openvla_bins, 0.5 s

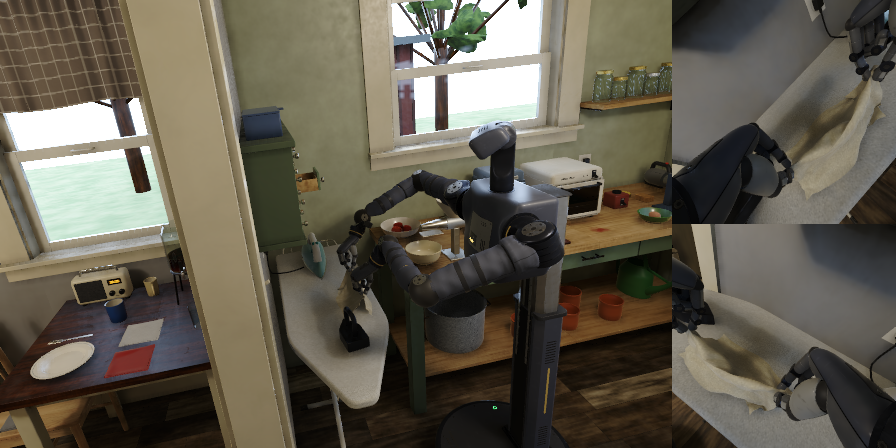R 62 186 1789, 21 98 6, -93 22 -30, 0, tips 15 39 124, 16 54 125, 7 44 68, -10 41 60, -21 41 54. L 102 254 1597, 10 92 38, 99 -7 -10, 0, tips 15 -39 123, 16 -54 125, 6 -44 68, -10 -42 60, -22 -40 54. Camera 1794, -10 -93 -36

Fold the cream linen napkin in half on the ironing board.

135 94 120 132 127 130 0 128 128 128 128 128 128 128 128 128 128 128 128 128 128 128 135 95 119 135 127 127 0 128 128 128 128 128 128 128 128 128 128 128 128 128 128 128
